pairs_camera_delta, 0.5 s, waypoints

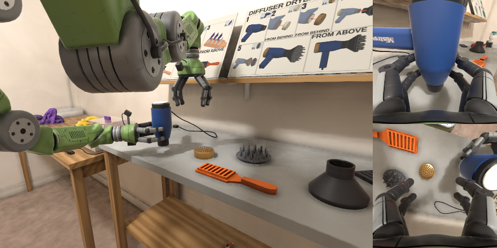R 21 -79 738, 4 97 22, -89 -7 46, 83, tips 18 -50 147, 18 50 147, -18 50 147, -18 -50 147. L -95 27 795, 99 -7 9, 11 22 -97, 68, tips 19 43 146, 18 -42 146, -18 -33 146, -18 35 146. Base. Camera 293, -4 -97 -22

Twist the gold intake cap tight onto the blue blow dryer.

R: position x=+36 y=+53 z=+1 rotation rx=-1.2 ry=-32.9 rz=-7.7 grip=+1 thumb thumb_x=+0 thumb_y=+0 thumb_z=+0 index index_x=+0 index_y=+0 index_z=+0 middle middle_x=+0 middle_y=+0 middle_z=+0 ring ring_x=+0 ring_y=+0 ring_z=+0 | L: position x=+0 y=-1 z=+0 rotation rx=+0.2 ry=+0.0 rz=+0.0 grip=-15 thumb thumb_x=+0 thumb_y=-28 thumb_z=-6 index index_x=+1 index_y=+42 index_z=-13 middle middle_x=+1 middle_y=+40 middle_z=-15 ring ring_x=+1 ring_y=-41 ring_z=-16 | base forward=+0 left=+0 turn_left=+0.0
